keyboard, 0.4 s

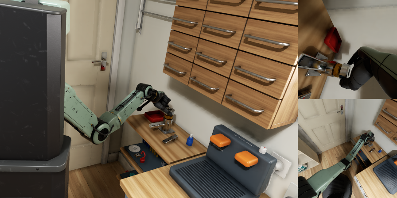R 212 568 1246, 81 59 5, -5 0 100, 33, tips 20 19 149, 19 90 149, 8 53 79, -13 49 71. Base. Camera 701, 6 38 92, 99 -16 0

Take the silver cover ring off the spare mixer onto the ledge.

> r19 x15 thumb 0 -5 2 index 0 5 2 middle 0 1 -2 ring 0 2 -2
